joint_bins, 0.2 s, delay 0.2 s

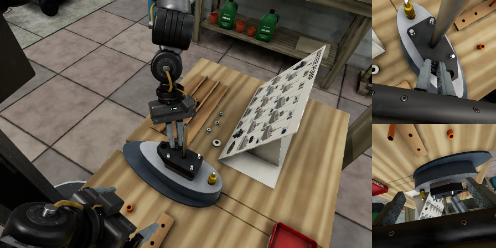R joints 62 22 -59 117 -83 -23 97, 465 -7 992, 17 56 -81, -96 29 0, 110. L joints 97 48 -117 124 -43 -16 -75, 479 213 946, 26 -35 -90, -80 -60 0, 12. Torso joints 787. Base. Camera 602 -128 1468, -18 61 -77, 94 34 5

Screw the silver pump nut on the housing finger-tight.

125 128 127 127 130 125 124 254 127 127 124 118 133 145 92 0 134 128 128 128
